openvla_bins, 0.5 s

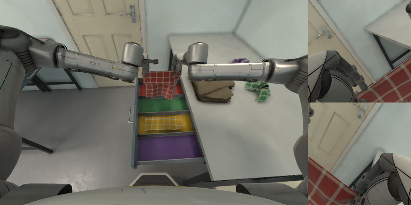R 131 -188 687, -5 48 88, -15 -87 46, 0, tips 16 39 136, 25 54 136, 6 55 137, -12 51 131. L -46 -180 665, 8 47 88, -3 88 -47, 25, tips 16 -35 135, 25 -64 135, 6 -87 136, -12 -100 132. Base. Head 0 52. Camera 1374, 0 -62 -79

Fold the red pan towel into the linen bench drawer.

127 131 132 128 129 128 0 128 128 128 128 128 128 128 128 128 128 128 128 129 132 131 128 128 128 60 128 128 128 128 128 128 128 128 128 128 128 128 128 128 128 128 128
